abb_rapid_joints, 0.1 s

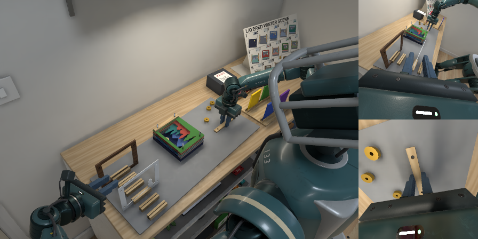R joints 93 58 -114 101 -92 68 -45, 446 -306 822, 0 1 -100, -100 3 0, 17. L joints 64 81 -69 91 -26 70 -83, 445 311 1014, 17 -91 -37, -98 -20 6, 24. Torso joints 365. Base. Camera 9 515 1694, 48 -55 -69, -73 -68 3
T_ROB_R: MoveAbsJ [92.9,58.3,-114.0,101.1,-92.4,68.2,-45.3], vmax, fine, tool0;
T_ROB_R: g_MoveTo 16.7;
T_ROB_L: MoveAbsJ [63.7,81.1,-68.6,91.4,-25.7,69.8,-83.0], vmax, fine, tool0;
T_ROB_L: g_MoveTo 23.5;
Set_torso [364.7];
Set_base [0.0,0.0,0.0];

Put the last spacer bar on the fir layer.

T_ROB_R: g_MoveTo 0.0;
T_ROB_L: MoveAbsJ [64.3,77.0,-68.6,85.7,-30.5,77.0,-87.1], vmax, fine, tool0;
